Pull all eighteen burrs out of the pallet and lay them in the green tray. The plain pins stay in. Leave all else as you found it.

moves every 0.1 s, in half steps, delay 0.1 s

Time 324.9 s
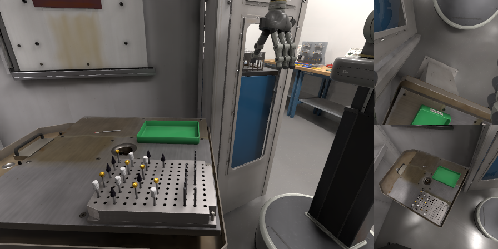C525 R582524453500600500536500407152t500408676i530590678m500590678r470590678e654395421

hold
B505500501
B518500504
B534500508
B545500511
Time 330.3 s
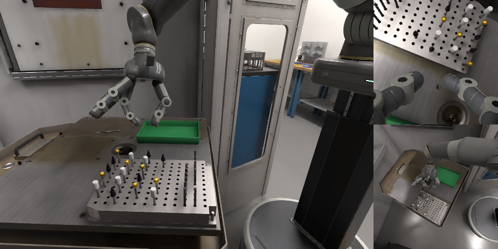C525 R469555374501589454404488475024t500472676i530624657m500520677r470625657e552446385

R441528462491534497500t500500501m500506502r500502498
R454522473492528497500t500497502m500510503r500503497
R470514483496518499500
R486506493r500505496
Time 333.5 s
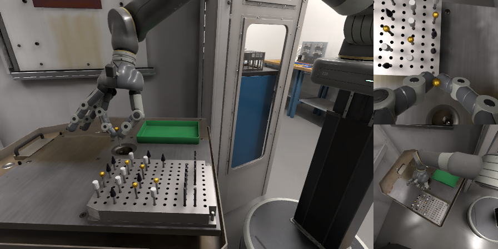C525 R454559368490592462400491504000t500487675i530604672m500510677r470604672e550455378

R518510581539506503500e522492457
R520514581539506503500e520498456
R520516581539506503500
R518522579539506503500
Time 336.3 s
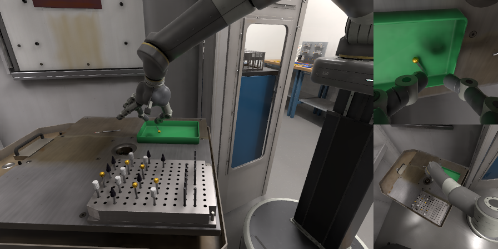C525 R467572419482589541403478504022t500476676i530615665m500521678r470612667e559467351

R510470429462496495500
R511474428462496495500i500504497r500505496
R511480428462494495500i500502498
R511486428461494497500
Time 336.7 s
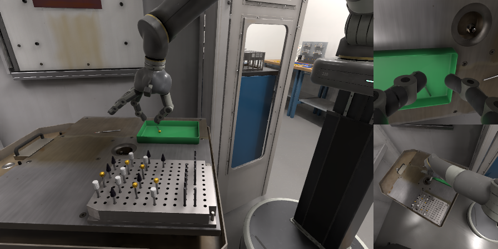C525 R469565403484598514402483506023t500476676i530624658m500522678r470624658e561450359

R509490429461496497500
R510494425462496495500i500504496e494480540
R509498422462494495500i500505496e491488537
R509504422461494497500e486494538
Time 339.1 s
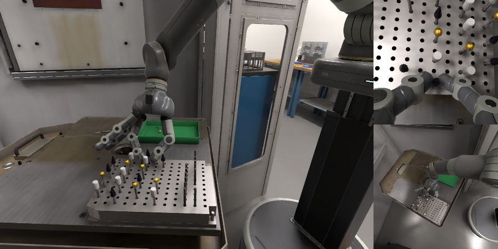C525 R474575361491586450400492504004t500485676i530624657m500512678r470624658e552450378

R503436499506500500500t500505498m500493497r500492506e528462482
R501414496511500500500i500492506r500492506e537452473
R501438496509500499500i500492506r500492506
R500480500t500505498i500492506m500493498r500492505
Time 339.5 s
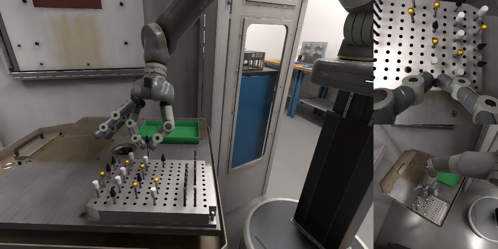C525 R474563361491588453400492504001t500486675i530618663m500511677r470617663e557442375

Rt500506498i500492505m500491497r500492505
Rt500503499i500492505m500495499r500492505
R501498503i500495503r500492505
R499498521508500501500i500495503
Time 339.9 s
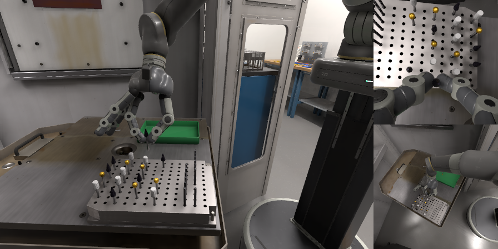C525 R474560361491589455400492504001t500486675i530608670m500510677r470608669e559441375

R495498543518502502500m500495498
R495500562528506504500
R496502575535506504500t500504499
R496508583537506503500t500505498i500498501m500493497r500498501
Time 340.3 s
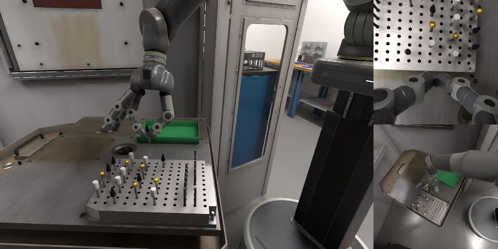C525 R474560369489594466401490505001t500486675i530603673m500511678r470602673e560440372

R496514588539506503500t500506498i500497502m500491496r500496502e509518458
R496520588541506504500i500496502m500490495r500495502e506528453
R496522583540506506500t500507497i500496502m500489495e504534455
R495524585538506505500t500508497i500498501m500488495r500497501e499542455
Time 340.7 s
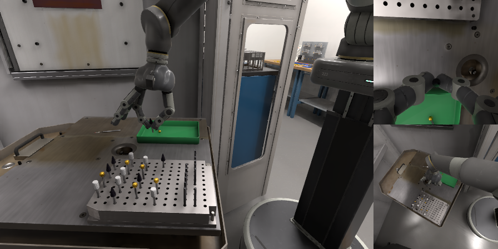C525 R473563389486599494401486506000t500487675i530601674m500510677r470599675e562443365

R495524585539506503500i500498501r500498501e497552454
R496528583539504503500i500498501m500488495e496562452
R494532581540504506500t500508497e496574452
R493534578540506506500
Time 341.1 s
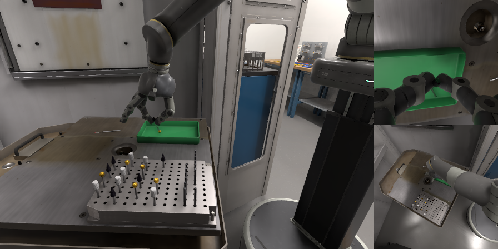C525 R472569408483596522402482505000t500487675i530598675m500510677r470595676e561454356

R495536575538506505500
R495532560530504504500
R498524540522502504500
R499512521514502503500t500507497i500499500m500490496r500499500
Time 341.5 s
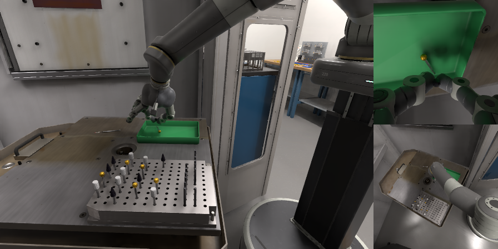C525 R471575423482587545403478504000t500487675i530597676m500510677r470595676e559471349

Rm500488495
Rt500505498i500498500m500492497
Rt500503499i500501499m500495498r500502499
R500504500i500503498r500505498
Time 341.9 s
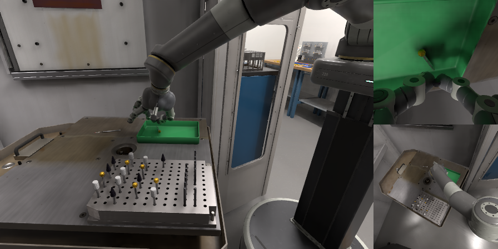C525 R470577427481583552403476504000t500487675i530595676m500510677r470594676e560476347

R500518500507502498500i500505498r500506497
R498532499513504498500t500502499m500496498r500504498
R499532497511502500500t500501500i500499501m500499500r500499501
R500520500t500499500i500496502m500501500r500496502
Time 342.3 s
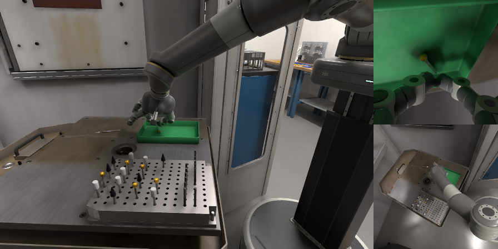C525 R470581427483581556403477504001t500487675i530600674m500511678r470599674e560482345

R501508503t500498500m500502500
R500500500t500496500m500503500
R499474491492498499500t500495500i500499500m500504500
R498448482482496498500t500491500i500514492m500509500r500514493
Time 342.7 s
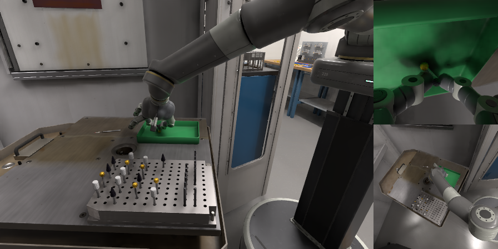C525 R470584427483580558403476504005t500485676i530596676m500513678r470595676e560485345

R496438469473496499500i500517491r500520489e498402529
R496444452465496496500i500517490m500506500r500520488e499402538
R493452436463494495500t500497500i500515489r500515489
R495462432463494495500i500513490r500511491
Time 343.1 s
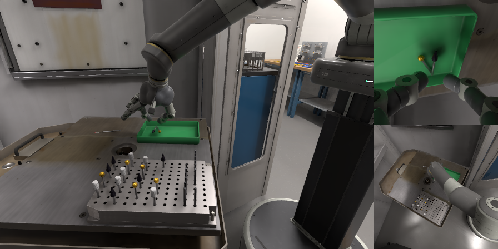C525 R469572420482589541402479504021t500477676i530611668m500521678r470613667e560466350

R493470425461494497500
R490474422461496497500i500505496r500505496
R492480423462496495500
R492486421462494495500i500501499
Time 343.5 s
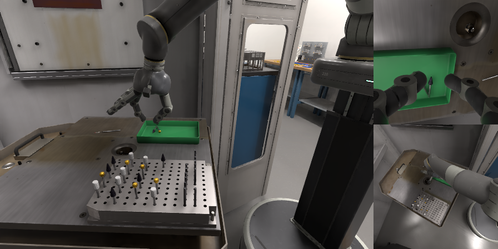C525 R468565403483598514402482506023t500476676i530624658m500522678r470623658e560451360

R493490419461494497500e489480543
R491494418461494497500e486490540
R492498416461494497500e481498540
R491502418461494497500
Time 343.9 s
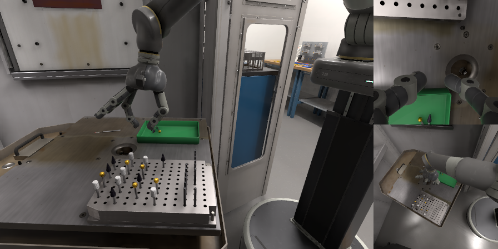C525 R466562384486598486401487505023t500475676i530624657m500522678r470625657e558446368

R493508419461494497500
R492512423462494495500
R494514439469496497500
R496514458477498498500
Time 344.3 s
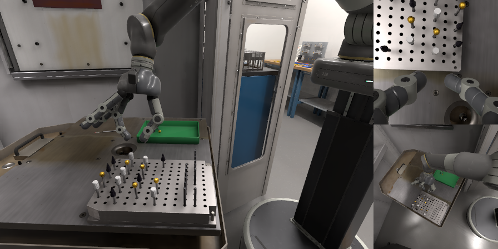C525 R464563366490591459400491504023t500475676i530625657m500522678r470625657e553449376

R499508478
R500504494
hold
R500500500498500499500
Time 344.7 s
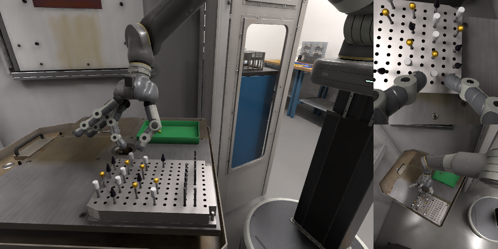C525 R464565360491587451400492503023t500475676i530625657m500522678r470625657e551451379

R500500500
hold
R500504500
R500516494
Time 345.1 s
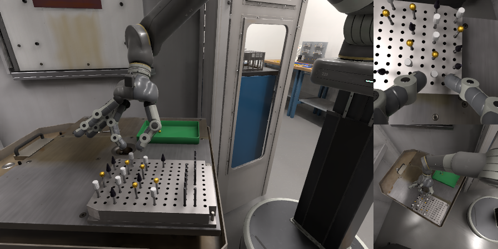C525 R464565360492586450400492503023t500475676i530625657m500522678r470625657e551451379

R498528487t500504500m500496500
R498528487t500505500m500495500
R499522491
R501514496t500505500m500495500
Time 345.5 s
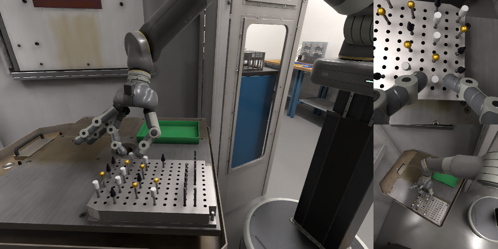C525 R464570358492586450400493503018t500478676i530625657m500520678r470625657e550454378

R500508500t500505500m500495500
R500504500t500505500m500495500
R500500500t500505500m500495500
R500488500t500502499i500499501m500496498r500499501
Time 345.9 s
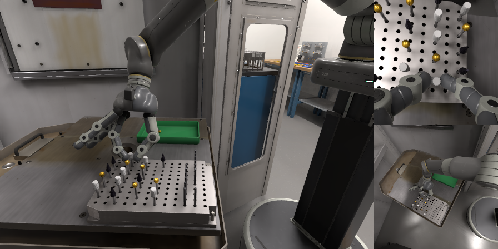C525 R464572357492586450400492503009t500483676i530625657m500515678r470625657e549456378

R501470498t500505498i500495504m500490496r500496503
R501436498506500500500t500508496i500493506m500485493r500493506e522464480
R501416498511500500500i500493506r500493506e531456473
R501440496508500501500t500510496i500492506m500485494r500492506
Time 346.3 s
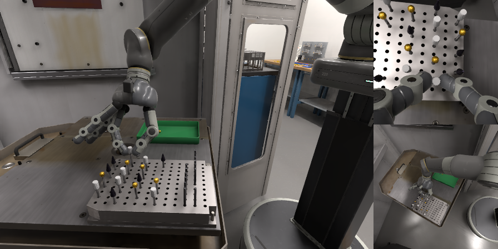C525 R464565358492587451400492504007t500484676i530621660m500514678r470621660e552452377

R500480500i500492506r500492506
Ri500492506r500492506
Ri500492505r500492505
R501498503i500492505r500492505
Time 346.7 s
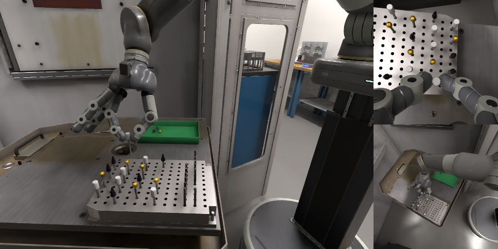C525 R463557357491589455400492503006t500484675i530612667m500513678r470612667e555447375

R505496521508500501500
R507496545519502500500i500493504r500493504
R511500564528506504500
R514508579535506504500
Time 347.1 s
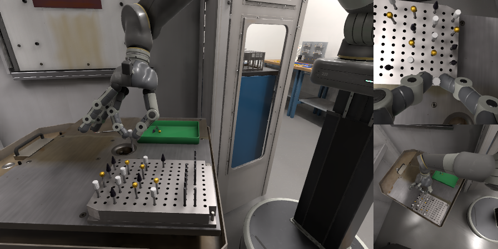C525 R464557362491591461400491503006t500484675i530604672m500513678r470604672e556446374

R516512585537506503500i500497501r500496502
R514514586539506503500
R515516584539506503500i500497501e518512451
R513520581539506503500i500496501r500498501
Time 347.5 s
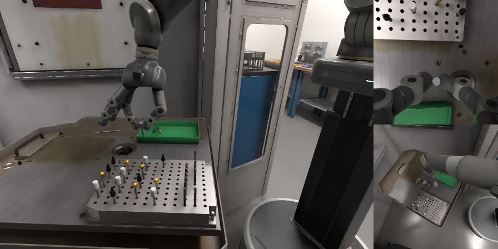C525 R467560381486598487401487506006t500484675i530598675m500513678r470599675e560444367

R513526581540506506500
R513532581540506506500
R516534580539506503500
R513534581539506503500
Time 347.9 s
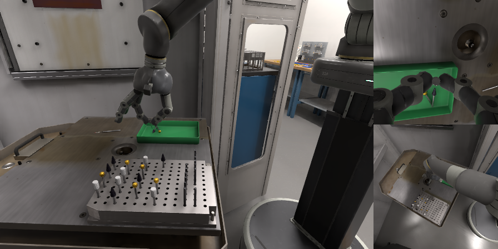C525 R470565400483597515402482506006t500484675i530594676m500513678r470597676e562450357

R513536581541506504500
R512534579539504503500e504586448
R509530563531504503500
R505524544522504504500
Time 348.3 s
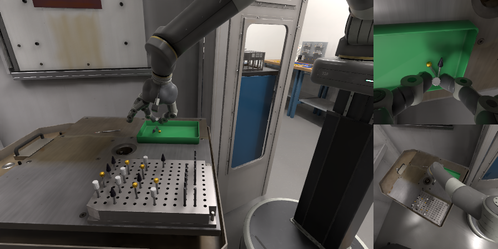C525 R473572418482589543402478504006t500484675i530594676m500513678r470597676e562464347

R503514522514500503500
hold
R502500501
hold
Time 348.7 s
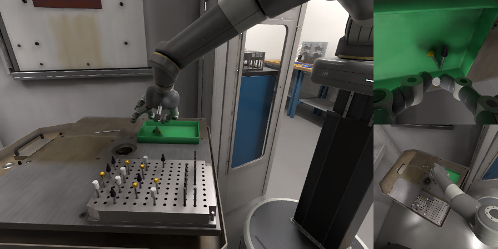C525 R474575424481583552403476503006t500484675i530594676m500513678r470597676e563473344

hold
hold
R499518497506502500500
R499536497513504500500t500507498m500489496
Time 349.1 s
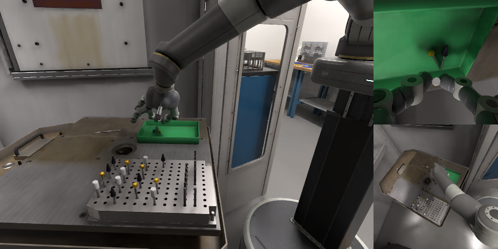C525 R474576424481583552403476503006t500484675i530594676m500513678r470597676e563473344

R499536496511504500500t500502499m500496499
R501520498t500499500m500501500
R502508501t500498500m500502500
R500500500t500497500m500503500
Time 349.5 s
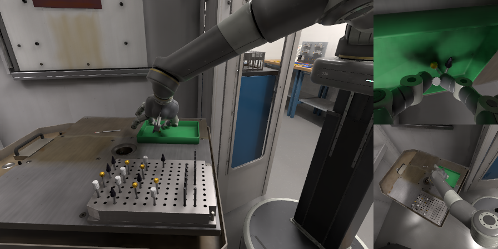C525 R474582424483580558403476504008t500483676i530594676m500514678r470597676e563483341

R496474492492498499500t500496500m500504500
R496448482482496498500t500493500i500514493m500507500r500513492
R489438464474496497500t500495500i500520489r500517490
R481444446465494496500r500516490
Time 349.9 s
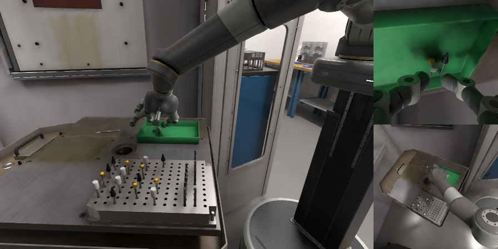C525 R473577422482583552403477504016t500479676i530597675m500519678r470599675e563474343

R476454436463494495500i500517488r500516489e492420552
R476462432463494495500t500499500r500512491e493438550
R474472425461494497500i500509493r500509493e487450553
R473478422461496497500i500505496r500504496
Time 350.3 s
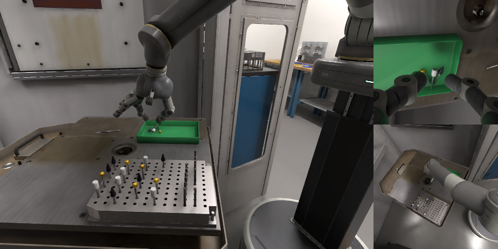C525 R469567408483594529402481505023t500476676i530619661m500523678r470620661e562457353

R473482422461496497500r500502498
R473486420461494497500r500502498
R474490418461494497500i500501499r500504496
R475496417461494497500
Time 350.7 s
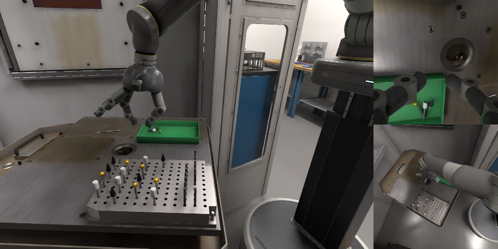C525 R464563392484599504401484506024t500475676i530624658m500523678r470621660e558450364

R475502417461494497500
R474504418461494497500r500503497
R475508421461494497500
R476514424461494497500e468542537
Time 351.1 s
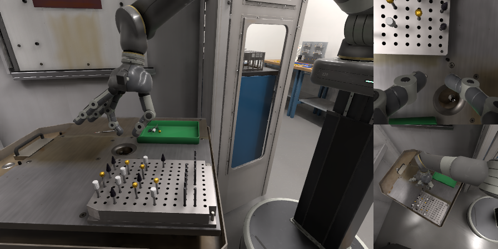C525 R458562371488596473401489505024t500475676i530624657m500523678r470621660e553452373

R480516438467496497500r500503497
R486516457477498498500
R493510478487498500500
Rr500503497
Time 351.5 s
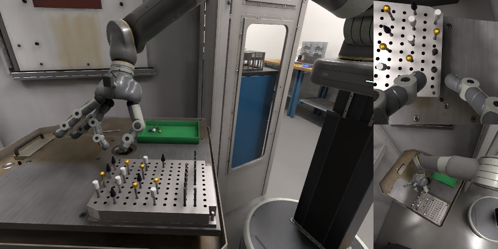C525 R453564357492587452400492503024t500475676i530624657m500523678r470620661e547460379

hold
hold
R501520492r500503497
R499540485t500505500m500495500r500506495
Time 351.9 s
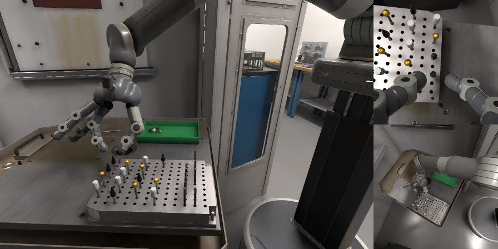C525 R453565356492586450400492503024t500475676i530624657m500523678r470619662e547461380

R499544485m500494500
R499534491t500505500
R501522496t500505500m500494500
R503514499t500505500m500494500
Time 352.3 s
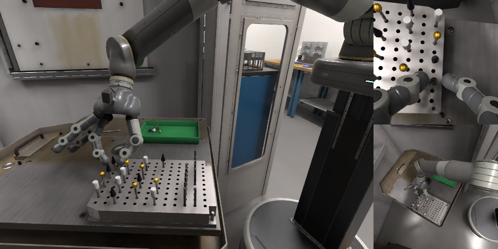C525 R453573354492586450400493503015t500479676i530624657m500518678r470623658e545467379

R500508500t500505500m500494500
Rt500505500m500494500
R499502502t500502499m500496498
R500498500t500507498i500495504m500490496r500497502
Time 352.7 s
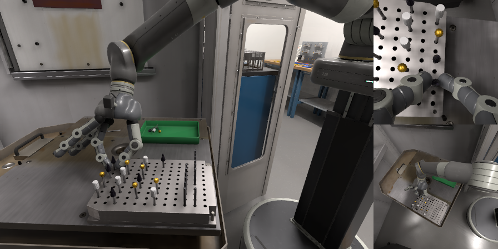C525 R453575353492586450400492503005t500484676i530624657m500512679r470624657e545468379

R500486500t500509497i500493506m500486494r500493506
R499468502t500509497i500492506m500488495r500490508
R499438502504500499500i500492506m500489495r500492506
R500420500511500500500i500492506m500488495r500494504
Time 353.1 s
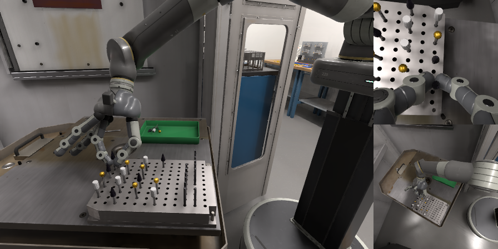C525 R453572354492586450400492503000t500487675i530618662m500509677r470616665e545466379

R501440496t500508497i500492505r500497502
Rt500508496i500492505m500487494
Ri500492505
Ri500492505
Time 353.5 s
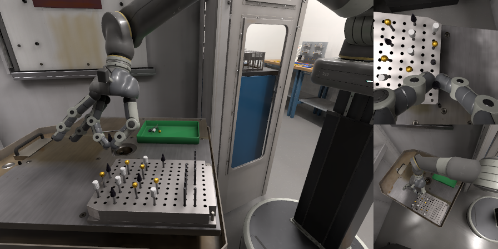C525 R453560354492589454400492503000t500487675i530609668m500509677r470605672e548459377

R503498503502500501500t500508497i500492504
R509494522510502501500i500492504r500502498e510486484
R517494548518504502500t500506498i500493504m500489496e520472475
R526498569528504504500i500495503m500491497
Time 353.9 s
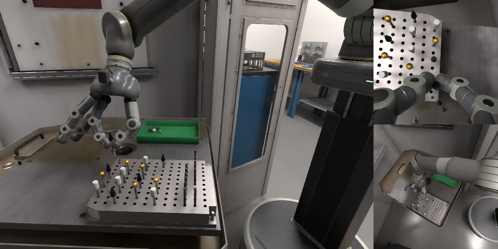C525 R454560356491590457400492503000t500488675i530600673m500509677r470605672e549458376

R534506584535506504500m500489496
R536510594537506503500t500508497m500487495
R536512596539506503500m500487494
R535514593539506503500t500509496m500487494
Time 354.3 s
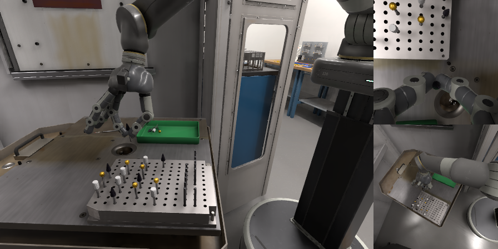C525 R460562374487597479401488505000t500487675i530595676m500509678r470602674e555450369

R533516592539506503500
R530518594541506504500
R530522594541506504500e518530445
R533526592539506503500e514544443
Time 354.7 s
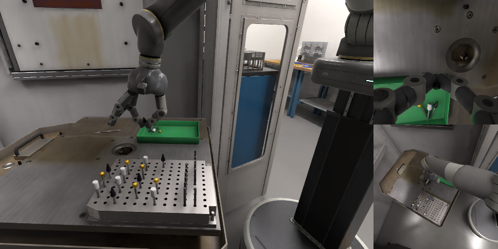C525 R467565395483598508402483506000t500488675i530595676m500509678r470601674e560449361

R533530591539506503500e511552446
R531536590541506504500
R531538585539506503500
R525534566533504503500
